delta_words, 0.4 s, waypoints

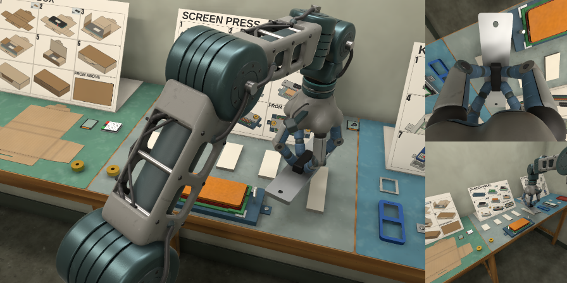R 200 539 666, 0 100 0, -15 0 99, 31, tips 0 -26 155, 24 0 154, 0 24 155, -25 0 155. Camera 647, 1 60 80, 100 -2 0

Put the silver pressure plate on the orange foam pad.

R left 72 up 7 near 2 cw 25 close 15t500512494i479500489m500478489r523500488
